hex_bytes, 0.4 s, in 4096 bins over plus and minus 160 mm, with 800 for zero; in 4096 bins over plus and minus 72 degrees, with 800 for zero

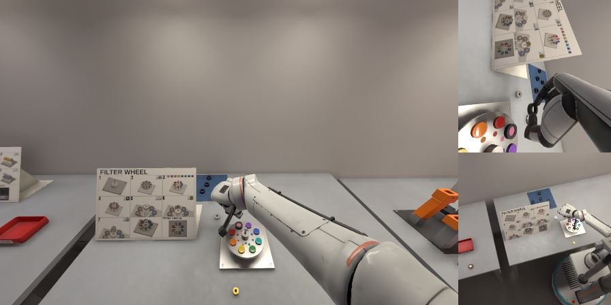R 5 525 468, 27 91 31, -74 -2 68, 13, tips 24 42 154, 25 89 156, 9 64 92, -14 60 82, -31 58 75. Base. Camera 629, 0 47 88, 100 0 0

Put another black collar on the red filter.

A0558B8628637FF8E2FFF800800800800800800800800800800800800800800800800800800
